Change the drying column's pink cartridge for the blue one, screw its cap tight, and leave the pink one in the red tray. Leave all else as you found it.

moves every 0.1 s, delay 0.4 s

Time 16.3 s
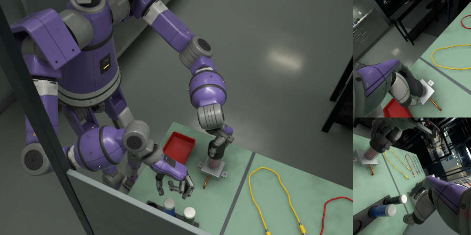C551 R500735363498592460600500494052t515513624i524581625m506581625r490540566e407712377 L539750412486597479445474421052t514486624i521420625m504418625r487425621e519698477

Lt501501500i500498500m500498500r500498500
R500500500 Lt501502500i500497500m500497500r500497500
L500500500t501509500i500492500m500492500r501490500
Lt501507500i500494500m500493500r501488500
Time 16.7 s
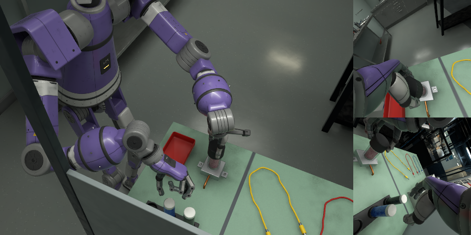C551 R500735363498592460600500494052t515513624i524581625m506581625r490540566e407712377 L540750413498597475492475404056t512488624i521419625m503416625r487424621e516695471

Lt501505500m501497500r500491500
L500500500500501500500t501500500m501502500
L500499498500510500500
L500498496500523500500m500502500
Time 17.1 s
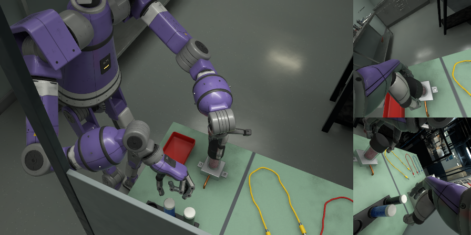C551 R500735363498592460600500494052t515513624i524581625m506581625r490540566e407712377 L540750413498597474494474404067t514494624i521413625m503410625r487417622e516695470

L500498495499539500500
L501499496499552500500e518493519
L501501496500560500500e523489523
L500500497500562500500e522489524
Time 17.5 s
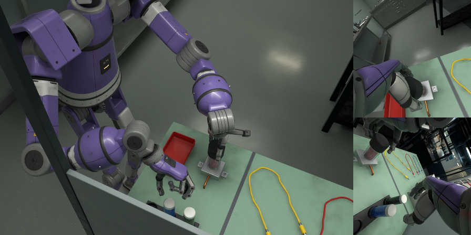C551 R500735363498592460600500494052t515513624i524581625m506581625r490540566e407712377 L540750413496597475485474405069t515495624i521411625m504411625r487410622e516695471

L498501497500562500500
L498498496500560500500
L497500497500560500500
L497500498500561501500
